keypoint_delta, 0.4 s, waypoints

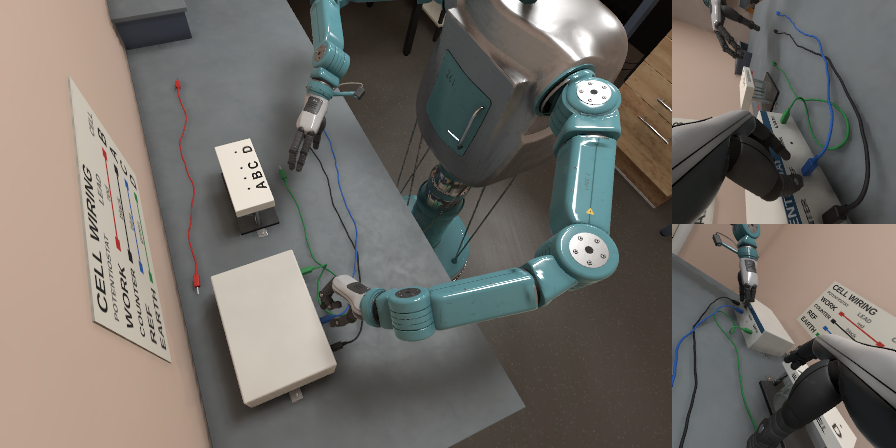R -29 707 598, -13 94 -32, -36 -34 -87, 96, tips 15 -12 123, 21 106 124, 4 106 125. L 31 750 223, -42 87 -24, 48 -1 -88, 13, tips 15 -27 124, 15 -67 126, 6 -44 74. Base. Camera 1711, 5 87 50, 100 -6 0

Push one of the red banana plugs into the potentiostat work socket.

R500500500t500500500 L496412542542500473516500462t500500500i499499499m500500500 B500500500
